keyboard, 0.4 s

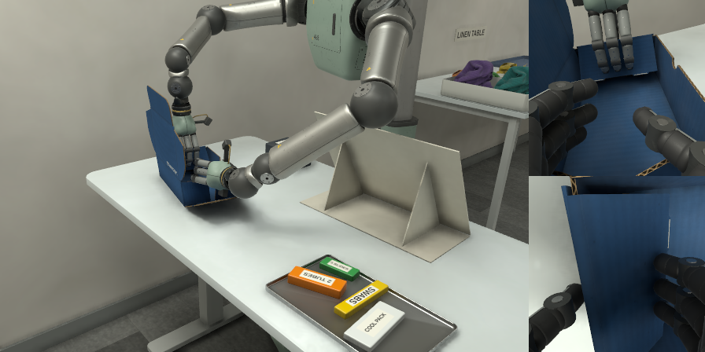R -248 556 1472, 2 100 -4, 45 -4 -89, 57, tips 0 -35 145, 23 39 146, 0 39 147, -23 39 147. L -148 520 1285, -46 21 86, 88 24 42, 30, tips 0 23 144, 23 -25 146, 0 -24 147, -23 -33 147. Base. Camera 1361, 1 38 92, 100 -2 0

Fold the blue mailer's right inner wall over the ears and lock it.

R> f2 x11 thumb 0 6 -1 index 0 -3 0 middle 0 -3 0 ring 0 -3 0 L> z2
